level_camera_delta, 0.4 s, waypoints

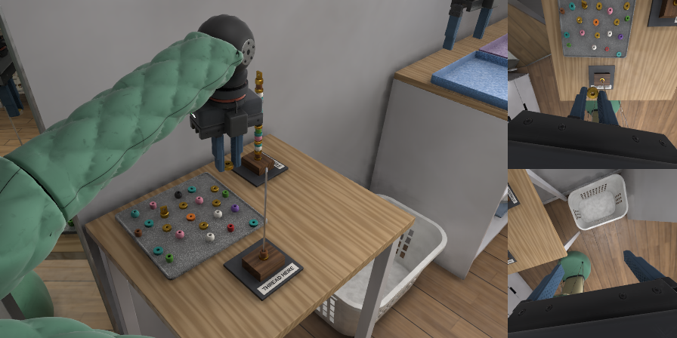R 481 349 972, 0 100 0, 80 0 60, 110. L -42 445 620, -1 100 0, 88 1 48, 20. Base. Camera 712, 1 60 80, 100 -1 0

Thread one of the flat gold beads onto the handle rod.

R500500500500500500500 L558469488500506499498 B500500500
